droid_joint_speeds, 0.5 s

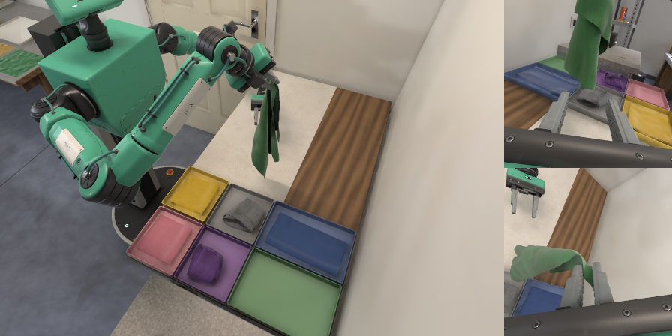R joints 100 24 -61 87 94 -77 -64, 647 15 536, 35 63 -70, 62 40 67, 13. L joints 25 59 -34 113 128 -33 -67, 559 188 211, 37 -92 -14, -93 -37 0, 50. Torso joints 622. Base. Camera 884 -601 1013, -26 55 -79, 90 43 0

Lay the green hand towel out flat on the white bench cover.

[-0.05, 0.02, 0.06, -0.02, 0.11, -0.03, -0.21, 0.94, 0.02, -0.06, 0.02, -0.10, 0.04, -0.15, -0.08, 0.54, 0.000, 0.000, 0.000, 0.000]
